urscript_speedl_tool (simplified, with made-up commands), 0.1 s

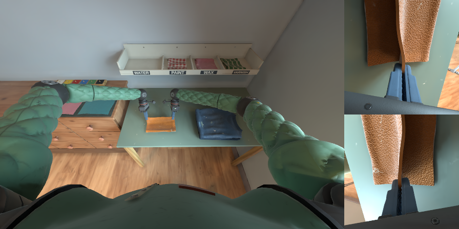R 8 803 579, -10 87 -49, -10 48 87, 3. L -217 802 574, 11 86 -49, -9 -49 -87, 3. Base. Head 0 52. Camera 1620, 0 79 61, 100 0 0

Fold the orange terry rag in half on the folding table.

right: speedl(in_tool([0.000, 0.000, 0.000, 0.03, -0.01, 0.01]), a=5)
right: rq_move(255)
left: speedl(in_tool([0.000, 0.000, 0.000, 0.00, 0.00, 0.00]), a=5)
left: rq_move(255)
set_base([0.000, 0.000, 0.00])
set_head([0.00, 0.00])
